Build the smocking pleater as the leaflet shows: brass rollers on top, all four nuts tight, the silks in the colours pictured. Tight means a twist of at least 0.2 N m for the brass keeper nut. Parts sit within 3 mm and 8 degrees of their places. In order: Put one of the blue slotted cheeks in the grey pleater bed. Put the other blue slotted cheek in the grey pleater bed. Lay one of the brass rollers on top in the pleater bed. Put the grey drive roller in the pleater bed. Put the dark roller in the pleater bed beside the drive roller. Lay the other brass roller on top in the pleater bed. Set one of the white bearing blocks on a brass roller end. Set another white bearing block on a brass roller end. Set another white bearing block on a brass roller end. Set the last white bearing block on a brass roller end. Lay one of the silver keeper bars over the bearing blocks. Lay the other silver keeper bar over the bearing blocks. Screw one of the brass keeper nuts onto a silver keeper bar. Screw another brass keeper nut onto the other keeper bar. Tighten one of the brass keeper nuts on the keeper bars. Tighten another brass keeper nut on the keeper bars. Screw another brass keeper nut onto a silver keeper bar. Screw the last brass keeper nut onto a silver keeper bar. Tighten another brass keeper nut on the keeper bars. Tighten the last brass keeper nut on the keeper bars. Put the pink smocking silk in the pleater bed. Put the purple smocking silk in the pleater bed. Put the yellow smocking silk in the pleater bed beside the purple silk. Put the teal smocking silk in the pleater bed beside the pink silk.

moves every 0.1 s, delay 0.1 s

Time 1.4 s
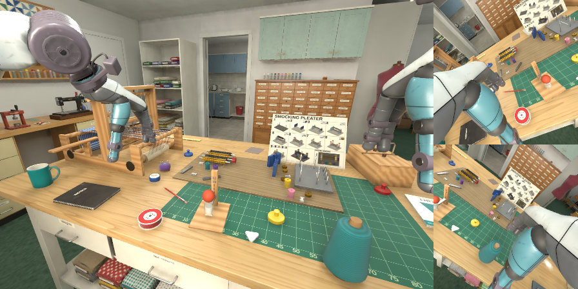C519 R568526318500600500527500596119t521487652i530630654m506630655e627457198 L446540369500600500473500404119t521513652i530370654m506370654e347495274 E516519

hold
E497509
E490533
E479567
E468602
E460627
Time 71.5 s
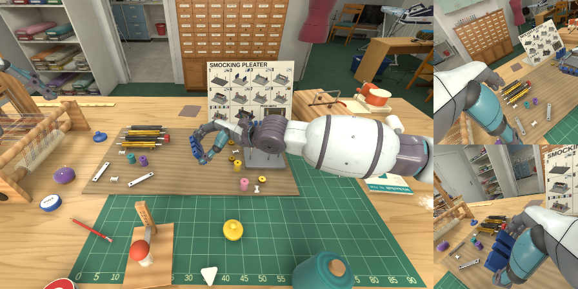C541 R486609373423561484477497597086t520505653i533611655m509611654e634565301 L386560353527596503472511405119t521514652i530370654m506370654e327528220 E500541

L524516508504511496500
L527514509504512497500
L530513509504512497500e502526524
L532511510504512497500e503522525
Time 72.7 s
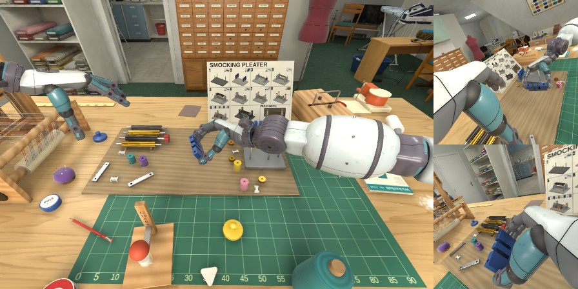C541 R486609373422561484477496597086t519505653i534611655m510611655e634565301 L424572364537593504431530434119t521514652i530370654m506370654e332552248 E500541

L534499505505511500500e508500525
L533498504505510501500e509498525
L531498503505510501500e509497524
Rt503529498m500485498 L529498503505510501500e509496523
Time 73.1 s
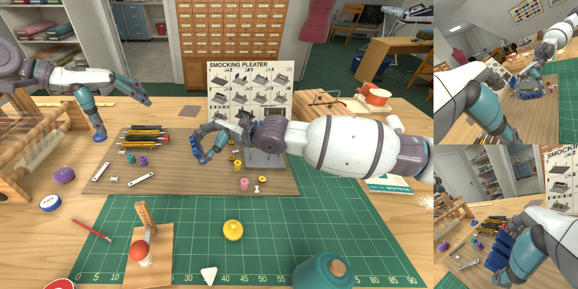C541 R486609373422561484477497597086t521505653i533611655m509611655e634565301 L438572365537593505422534448119t521514652i530370654m506370654e335552259 E500541

L527499502505509501500e509496521
Rt502528499i499485500m500486499 L525497502505508501500e509494520
L523498501504507502500e508494518
Rt502526499i499486500 L521498501503507502500e507494516
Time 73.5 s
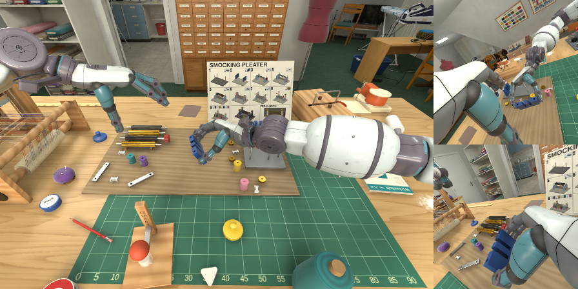C541 R486609373422561484477496597086t521505653i533611655m509611654e634565301 L449571367536593507415535461119t521514652i530370654m506370654e339550268 E500541

Rm500487499 L518497500503506501500e507493514
Ri499487500 L516498500503506501500e506494512
L514499500503505501500e505495510
L512499500502504501500e505495510
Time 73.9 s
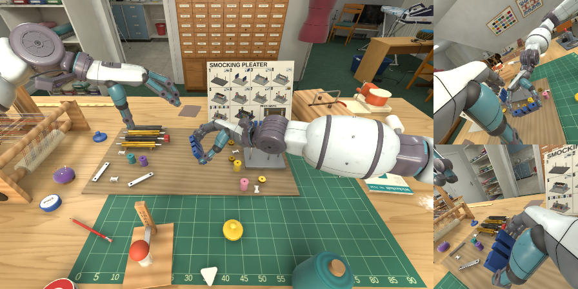C541 R486609373422561484477497597086t521504653i533611655m509611655e634565301 L456570367534594507411535470119t521514652i530370654m506370654e342548274 E500541

L509499500502503501500e504495507
L507499500e503497505
L505498500501502500500e502497504
hold
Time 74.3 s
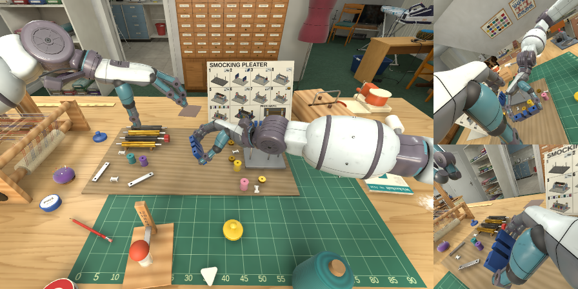C541 R486609373422561484477496597086t521504653i533611655m509611655e634565301 L460570367533594509409534475119t521514652i530370654m506370654e343546277 E500541

hold
L500499500
hold
hold
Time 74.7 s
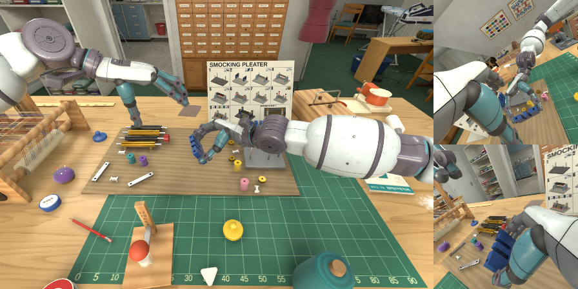C541 R486609373422561484477496597086t521504653i533611655m509611655e634565301 L461569367533594508409534476119t521514652i530370654m506370654e344545278 E500541

hold
hold
Li501500500
Li502500500m502500500
Li503500500m503500500
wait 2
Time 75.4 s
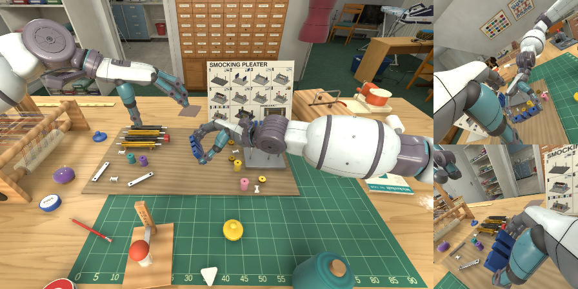C541 R486609373422561484477497597086t521504653i533611655m509611655e634565301 L461570367533594508409535476119t521514652i532371654m508370654e344545278 E500541

Rt501525499
hold
Li501500500
L503504500501500500500t500497501i501506501m500503500
L507512502501500498500t500494501i500510501m500507500
L510519503502501496500t500491501i500511500m500510500
L512523504502501494500t500489501i500510500m500511500
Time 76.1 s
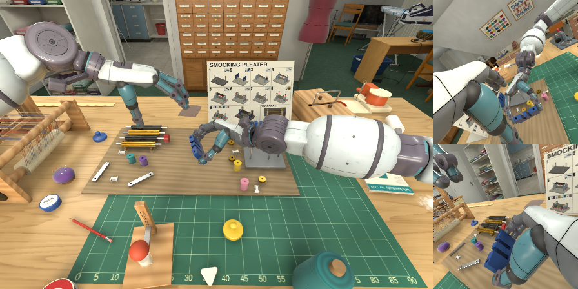C541 R486609373422561484477496597086t520504653i533611655m509611655e634565301 L462571367534594509409535477115t522511653i534377655m509373654e344546278 E500541

L513524504503501494500t500489500i500510500m500511500
L513525503502501494500t500489500i500510500m500511500
L513524503502501495500t500490500i500511500m500511500
L513523503502501496500t500490500i500511500m500511500e505512504
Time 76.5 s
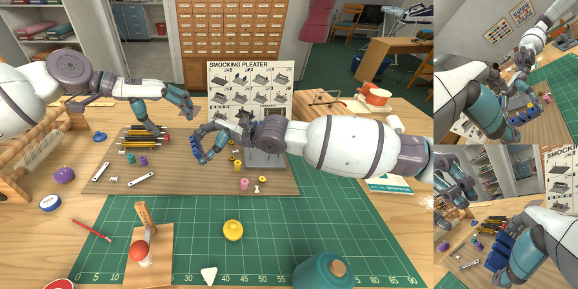C541 R486609373422561484477497597086t520504653i533611655m509611655e634565301 L468581369542590511412543479087t522497653i533390655m509387654e345553279 E500541

L512521503t500489500i500511500m500511500
L511519503501500498500t500490500i500511500m500511500
L509519502t500491500i500511500m501511500
L508517502t500491500i500511500m501511500
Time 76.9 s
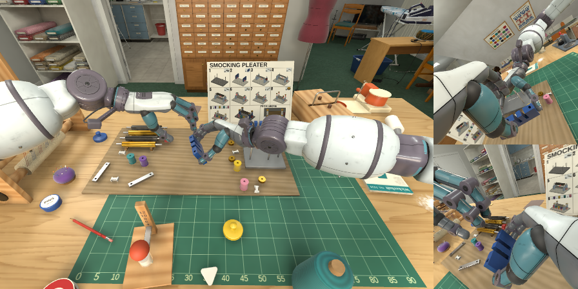C541 R486610373422561484477497597086t520504653i533611655m509611655e634565301 L473590371545588512414547481061t522484653i533404655m509401655e347558281 E500541

L508515502t500491500i500505500m500511500
L508516501t500490500i500505500m500505500
L506511501t500500499i500501500m500501500
L503506501t500494499i500506499m500504499
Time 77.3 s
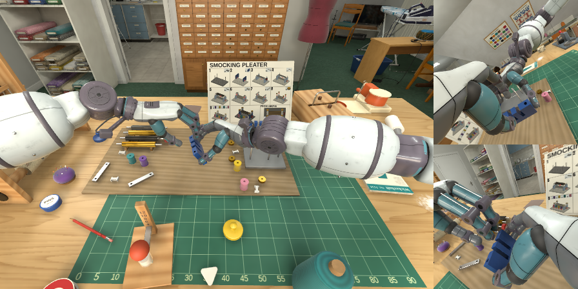C541 R486610373422561484477497597086t520504653i533611655m509611655e634565301 L476597371546588512414548481039t522473654i533414655m509414655e349562283 E500541

Lt500499500i500501500m500502500
Lt500496500
Lt500497500i500501500m500502500
Lt501488498i499505499m500506498
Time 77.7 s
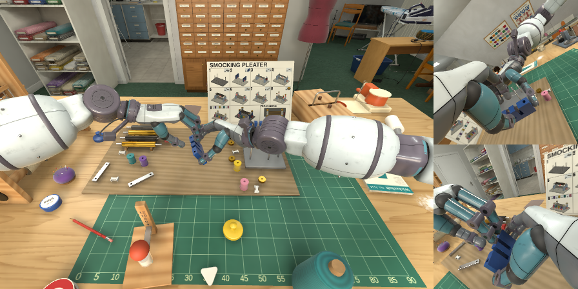C541 R486610373422561484477497597086t520504653i533611655m509611655e634565301 L477598372546588513414548481033t522470653i533417655m509416654e350563283 E500541

Lt500501500i500499500m499500500
Lt499502501m500498501
Lt499505501
hold
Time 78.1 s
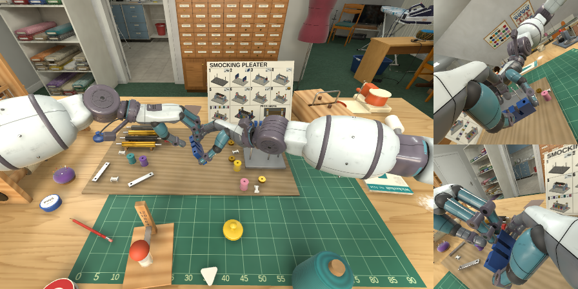C541 R486610373422561484477497597086t520504653i533611655m509611655e634565301 L477598372546588513414548481029t522467653i533417654m509417654e350563283 E500541

L503506500
L506512501501500499500
L508517501e504506504
L508515502
L508514502
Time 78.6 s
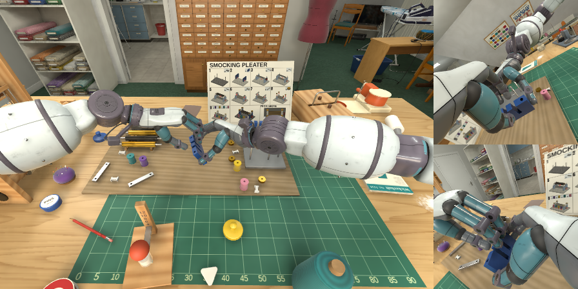C541 R486610373422561484477497597086t520504653i533611655m509611655e634565301 L479602372547588513415548481032t521468653i533416654m509416655e351565284 E500541

L507512501
L504508500
hold
hold
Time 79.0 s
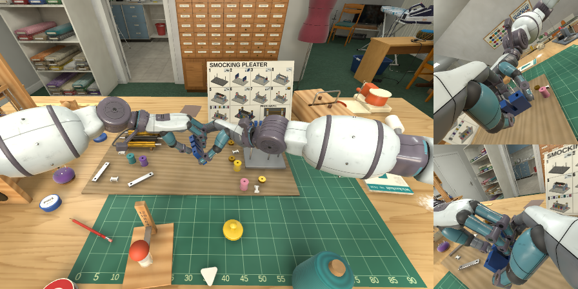C541 R486609373422561484477497597086t520504653i533611655m509611655e634565301 L481607372547587513415548481032t521468653i533416654m509416655e352567286 E500541

L500500500t500497500i500501500m500502500
Lt500494500i500505500m500506500
hold
Lt500495500i500505500m500506500
Lt500496500i500505500m500506500
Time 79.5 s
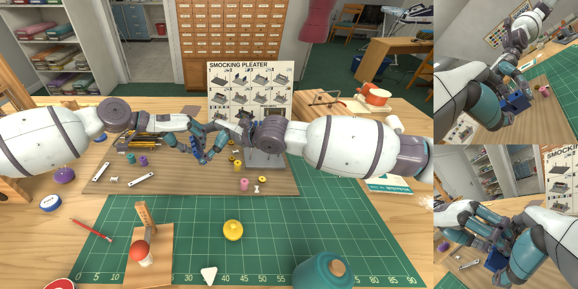C541 R486609373422561484477497597086t520504653i533611655m509611655e634565301 L481607372547587513415548481023t522464653i533420655m509421655e352567286 E500541

Lt500496500i500505500m500506500
Lt500496500i500505500m500506500
Lt500496500i500505500m500501499
Lt500499500i500503500m500502499
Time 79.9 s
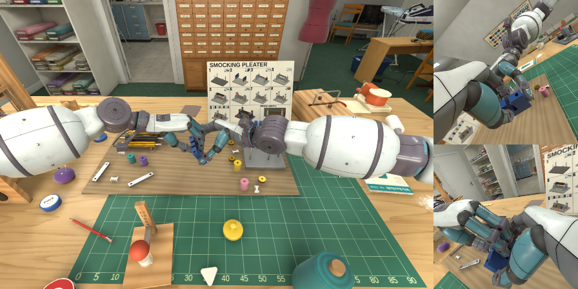C541 R486609373422561484477497597086t520504653i533611655m509611655e634565301 L482607372547587513415548481013t522460653i534425655m509426655e353567286 E500541

Lt501489497i499504498m499507497
Lt502479493i498509496m499512495
Lt503473489i498512495m499514493
Lt503474490
Lt503473489i498513495m498515493
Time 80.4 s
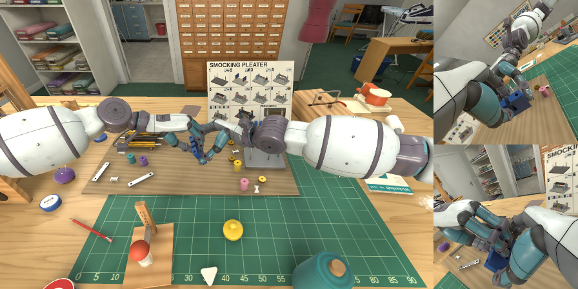C541 R486609373422561484477497597086t520504653i533611655m509611655e634565301 L482607372547587513415548481010t522458653i533427654m509428655e353567286 E500541

R500500500t501513500i500494500m500493499
Rt500499500i500499500m500499500
Ri500501500m500501500
hold
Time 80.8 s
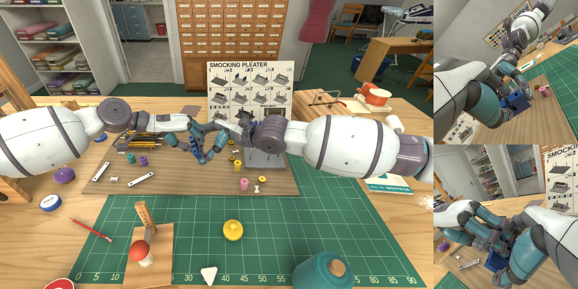C541 R485609373422561484477497597088t520503653i533612655m509612655e634565301 L482607372547587513414548482009t521457653i534427654m508428655e353567286 E500541

Rt501500500i500501500m500501500
Rt500499500i500501500m500501500
Rt500495500i500505500m500505500
Rt501492500i500508500m500509500
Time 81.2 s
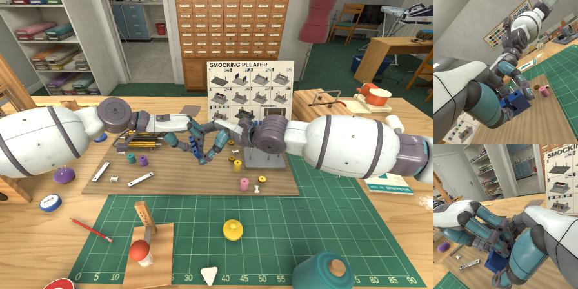C541 R486609373422561484477497597091t520502653i533613655m509613655e634565301 L482607372547587513414548481009t521457653i533427654m508428655e353567286 E500541

Rt501493500i500508500m500509500
Rm500505500
hold
hold
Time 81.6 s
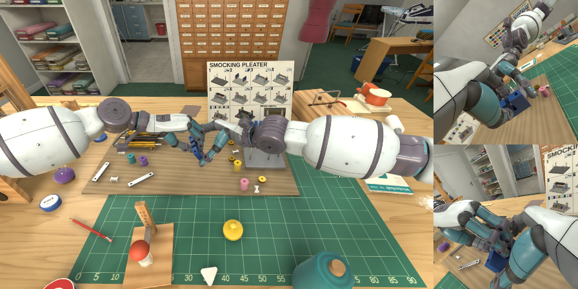C541 R486609373422561484477497597109t521493653i534623655m510623655e634565301 L482607372547587513415548481009t522457653i533427654m508428654e353567286 E500541

R504497501
R511492502
R518485504
R523480505e514472493
R524475504500500499500
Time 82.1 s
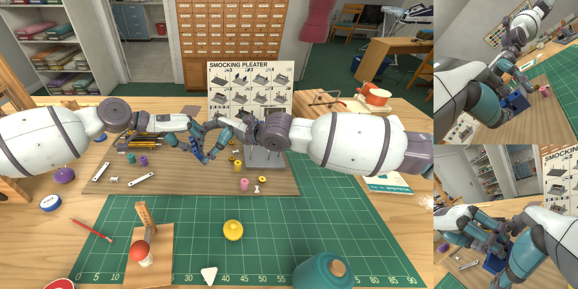C541 R489607374422561484477497597109t521493653i534623655m510623655e636561299 L482607372547587513415548481009t522457653i533427654m508428654e353567285 E500541

R523471501501500496500
R528474498502499493500 L503499501499499501500
R540482496503499489500 L507498502498496501500
R551490494503499486500e523474474 L515496503497492502500
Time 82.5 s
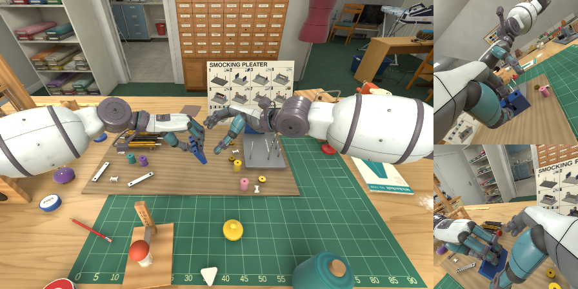C541 R500596375425565485477496597109t521493653i534623655m510623655e643550295 L482607372546588513414548481009t522457653i533427654m508428654e353567286 E500541

R554491494503499485500e523475472 L521494504496488503500
R551491495503499485500 L525493505496486504500
R545494495502500486500 L524494505496486504500
R541495496502500487500 L523493505496487504500
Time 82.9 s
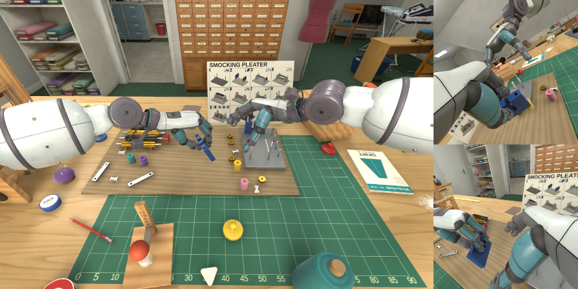C541 R518593373437577487476496597109t521493653i534623655m510623655e651541284 L488606374542590514416544468009t522457653i533427654m508428654e355558292 E500541

R541494496502499488500 L523493505496486504500e514480519
R544493496503499487500 L525492505496485504500
R547493495503499486500e513488476 L528493505495484504500
R550493495503500485500e512489476 L530492507495483504500
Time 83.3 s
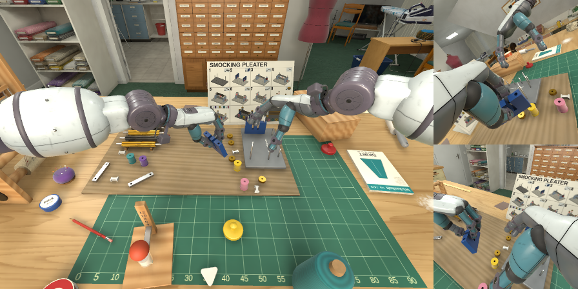C541 R538591371453588490475497597109t521493653i534623655m510623655e657538275 L498604376533593516423536448009t522457653i533427654m508428654e361550300 E500541

R553493496503500485500e513491473 L531492508495482505500
R553494495503500484500e511495475 L532493508495482505500
R553492496503499484500e512495473 L532491509495482505500
R553495494503499484500e510497475 L532494508495482505500
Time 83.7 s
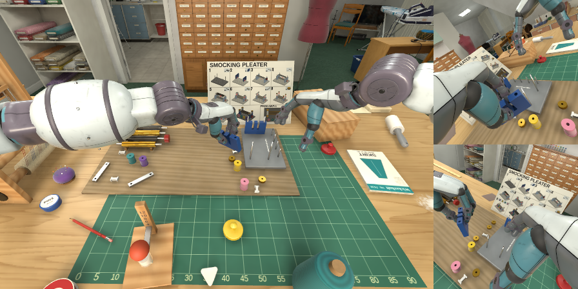C541 R560589369472596495474498597109t521493653i534623655m510623655e663535264 L510601380524596515436527428009t522457653i533427654m508428654e373552310 E500541

R551494495503500485500 L531493508495482505500t502473490i498514495m500514494
R546496495503500486500 L531493507495482505500
R537495496502500489500 L531491508495482505500
R528497497501500492500 L531492508494482506500e552488525
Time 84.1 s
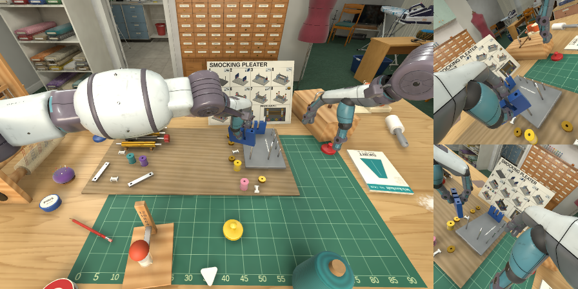C541 R581587367492600499473499596109t521493653i534623655m510623655e666534254 L522599382515598511454517413009t521457653i534427654m509428655e390552321 E500541

R517499498501500495500 L531494508494482506500t502474490i497513495m498513494e554486523
R507500500 L530492508495482506500t502475491e554486520
R501501500 L528496507495483505500e552490517
L526497506495485505500e548492513
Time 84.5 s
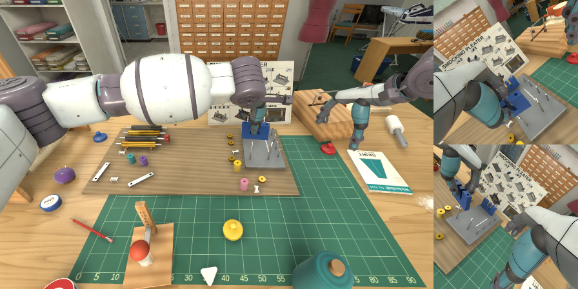C541 R590586367500600501473499596109t521493653i534623655m510623655e667534250 L534596386506600506476507403009t521457653i533427654m509428655e411548331 E500541

L519503505496489504500e538496509
L512510502498494502500e522502504
L504513500499497501500
L500507500
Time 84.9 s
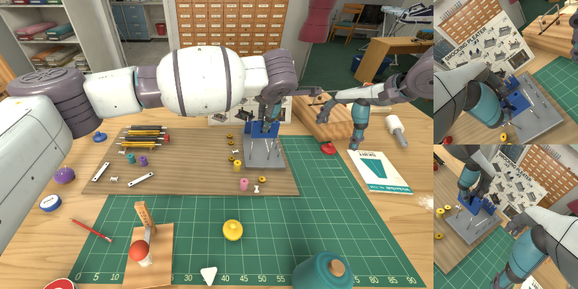C541 R589586367500600501473499596109t521493653i534623655m510623655e667534250 L542598388501600501492501400009t521458653i533427654m508429655e425546334 E500541

hold
hold
hold
hold
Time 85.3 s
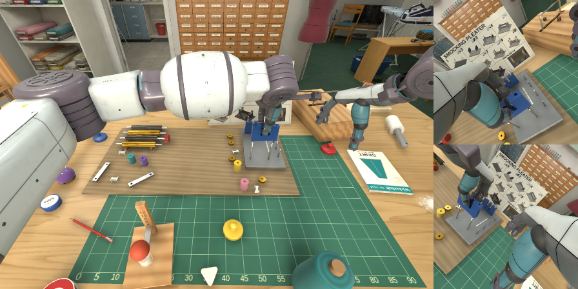C541 R590586367500600501473499596109t521493653i534623655m510623655e668534250 L542600388500600500493500400009t521458653i533427654m508429655e427547335 E500541

hold
L500502499501502500500
L500505499501504501500
L499508499501504501500
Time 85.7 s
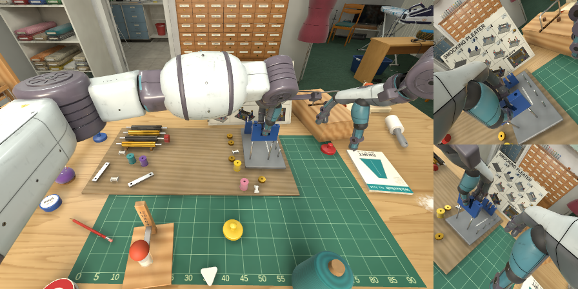C541 R590586367500600501473499596109t521493653i534623655m510623655e667534250 L542600388500600501492501400009t521458653i533427654m508429655e426547334 E500541

L500507499
L500507499
L500506500
hold
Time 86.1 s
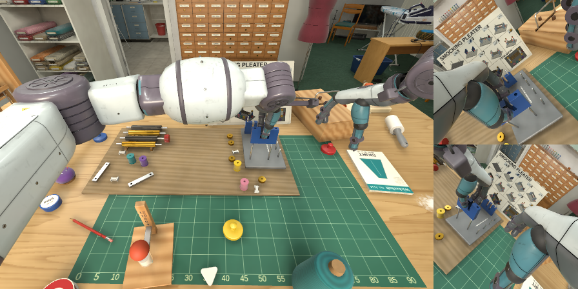C541 R590586367500600501473499596109t521493653i534623655m510623655e668534250 L542603387499600502488502401009t521458653i533427654m508429655e426549334 E500541

L500501500
hold
hold
Lt501476491i498512496m500512495
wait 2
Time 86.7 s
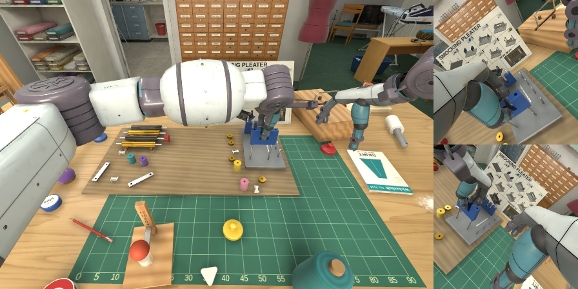C541 R590586367500600501473499596109t521493653i534623655m510623655e668534250 L542604387499600502488502401009t521458653i533427654m509429655e426550334 E500541

L501499499
Lt502477492m499511495
hold
hold
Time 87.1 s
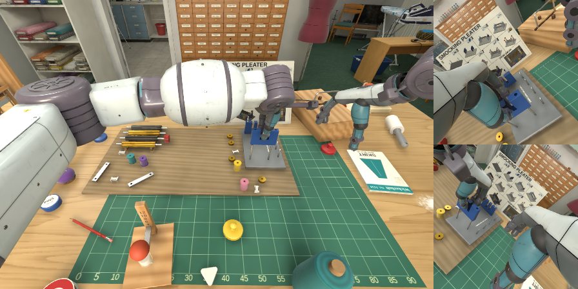C541 R590586367500600501473499596109t521493653i534623655m510623655e668534250 L542604387499600502488502401009t521457653i532427654m510429655e426550334 E500541

L500507500t502478492m498510495
L499515500
L499524500e499511499
L500525500e499511499
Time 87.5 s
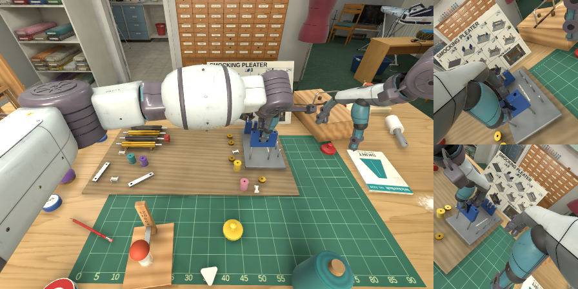C541 R590586367500600501473499596109t521493653i534623655m510623655e668534250 L542607388499600502489502401009t520458653i532428654m509429655e426552334 E500541

L501530500t503476492m499511495e501514499
L500526500e500513498
L499523500e500512498
L499520500e500511498
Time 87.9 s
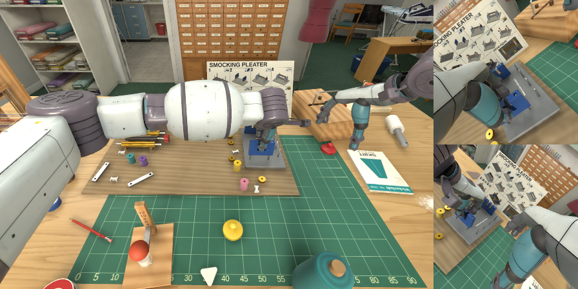C541 R589586367500600501473499596109t521493653i534623655m510623655e667534250 L542619387499600502489501401009t521458653i532427654m509429655e426556333 E500541

L500516500e500509499
L500511500
L500505501
hold
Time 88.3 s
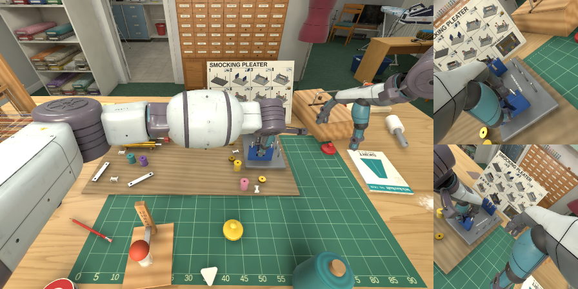C541 R590586366500600501473499596109t521493653i534623655m510623655e668534250 L542624387499600502488501401009t521458653i532427654m509429655e426560333 E500541

L500500500t503477492
hold
hold
hold
Re499492501
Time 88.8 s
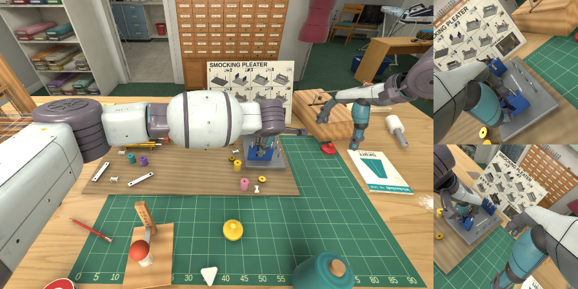C541 R590586367500600501473499596109t521493653i534623655m510623655e668534250 L542625387499600502488502401009t521458653i532427654m509429655e426560333 E500541

hold
Re499487501
Re500489500
Re500483500
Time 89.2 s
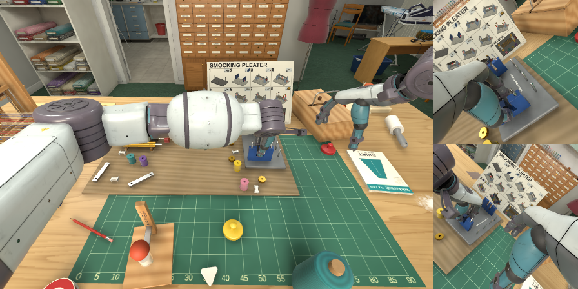C541 R589587367500600501473499596109t521493653i534623655m510623655e667533250 L542625387499600502488502401009t521458653i532427654m509429655e426560333 E500541

hold
Re498488501
Re498488501
Re497483501
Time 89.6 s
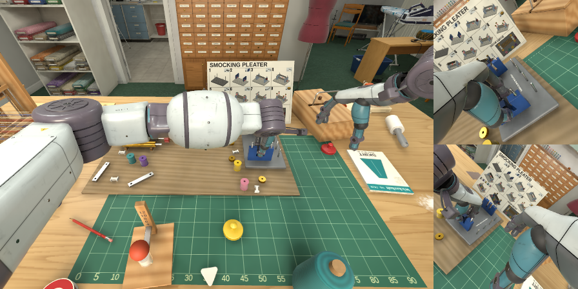C541 R590586367500600501473499596109t521493653i534623655m510623655e667528250 L542625387499600502488502401009t521458653i532427654m509429655e426560333 E500541

Re497479501
Re496476501
Re496476501
Re496476501
Re496475501
Re492453500 Le500499500
hold
R502498500500500499500 Lt503478492i499512496m499510496
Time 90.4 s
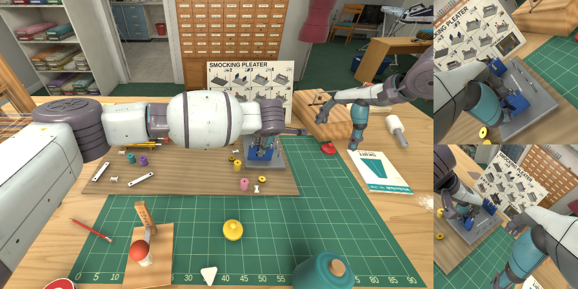C541 R589586367500600501472499596109t521493653i534623655m510623655e667526250 L542625387499600502488502401009t521458653i532427654m509429655e426560333 E500541

R504499499
hold
hold
hold
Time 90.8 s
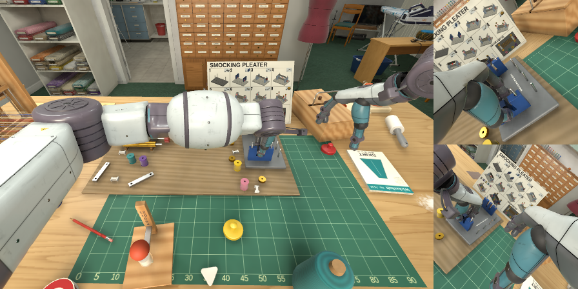C541 R590586367501600501473500596109t521493653i534623655m510623655e665516250 L542625387499600502488502401009t521458653i533427655m509429655e426560333 E500541

Lt501489497i499506498m500505498
Lt500499500i500499500m500500501
Lt500501500m500499500
L500501500i500499500
Lt500500499i500499500m500499499
Lt500500499i500499500m500499500
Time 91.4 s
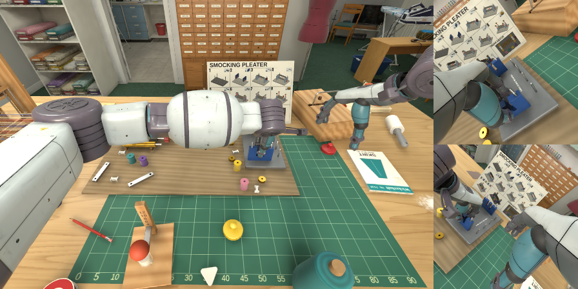C541 R590586367501600501473500596109t521493653i534623655m510623655e665516250 L542625387499600502488502401013t521460653i533426655m509427655e426560333 E500541

Lt500504500i500495500m500494500
Lt500509500i500492500m500490500
Lt501510501i500492500m500490500
Lt501505500i501495500m500494499
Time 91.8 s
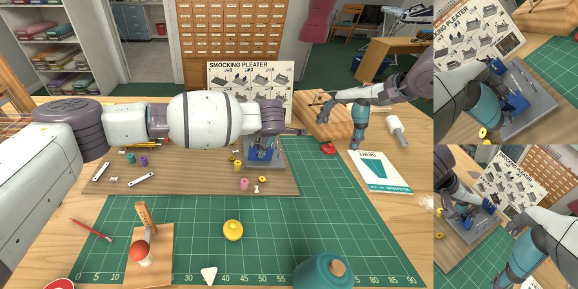C541 R590586367501600501473500596109t521493653i534623655m510623655e665516250 L542625387499600502488502401026t521466653i533419655m509420655e426560333 E500541

hold
Lt500499500
L500495500
L500486500
L499473501500501500500t500497500i500503500m500503500
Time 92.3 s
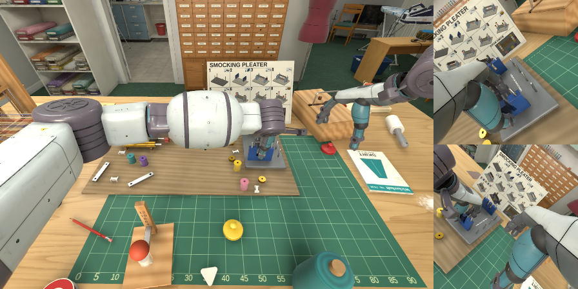C541 R590586367501600501473500596109t521493653i534623655m510623655e665516250 L542625387499600502488502401032t521469653i534416655m509416654e426560333 E500541

L497463500500502500500t500495499i500503499m500502500e494479502
L489464501500506501500t500499500i500502500m500500501
L478473503499512501500t500499500i500501500m500501500
L468484506498517502500t500493499i499504500m500503499
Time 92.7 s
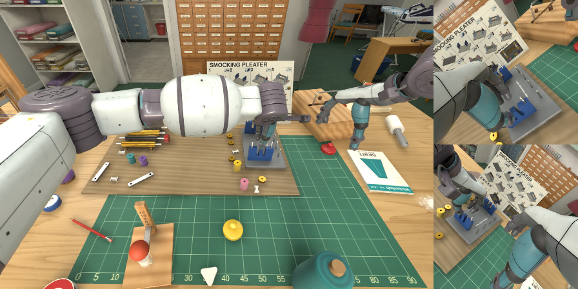C541 R590586367500600501473500596109t521493653i534623655m510623655e665516250 L540612387499600502485502401026t522465653i534419654m509418654e423553333 E500541

L464489508497519501500t500500501i499500500m500501500e458490489
L463491508497520501500t500501500i500499500e459490488
L463492507498520501500e461492487
R495502501t500505500i500496500m499497499 L464492506498519501500t500501500e464494486
